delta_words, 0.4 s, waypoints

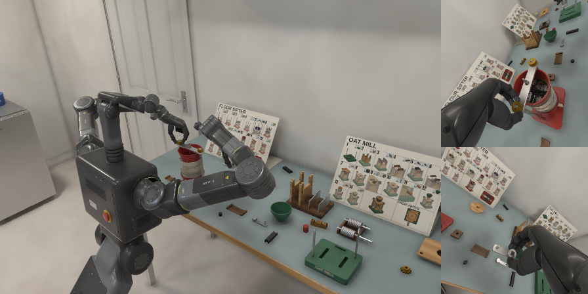R 6 709 1233, 1 100 0, 73 0 69, 14, tips 14 32 124, 24 61 125, 6 61 125, -10 43 56, -22 42 51. L -241 748 1546, 3 100 -1, -100 3 -7, 18, tips 16 -29 124, 24 -63 125, 6 -62 125, -10 -43 56, -22 -42 51. Base. Camera 991, -3 46 89, 100 6 0

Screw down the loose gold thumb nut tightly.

R right 0 tipaway 0 close 14t501510497i499493498m500496498r500500500l500500500 L right 0 cw 10 close 15t495479492i499508497m500509496r500501500l501501500 B500500500
